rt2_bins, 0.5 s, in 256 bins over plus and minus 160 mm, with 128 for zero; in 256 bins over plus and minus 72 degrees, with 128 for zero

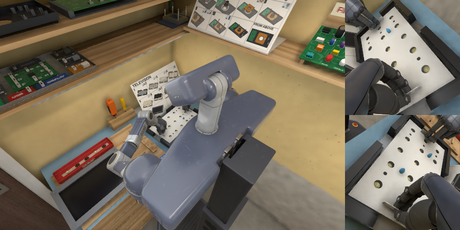R 465 -456 859, 0 -13 -99, -5 99 -13, 0, tips 15 40 124, 23 53 125, 7 53 125, -10 43 56, -22 42 50. L 445 -164 860, -1 11 -99, -5 99 11, 0, tips 15 -42 124, 24 -54 125, 5 -54 125, -10 -43 56, -22 -42 51. Base. Camera -152 334 1828, 49 -50 -72, -72 -70 -1

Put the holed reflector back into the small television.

0 128 128 125 128 128 128 254 128 128 128 128 128 128 128 128 128 128 128 128 128 128 128 129 128 125 128 128 128 255 127 128 128 128 128 128 128 128 128 128 128 128 128 128 128 128 128 128
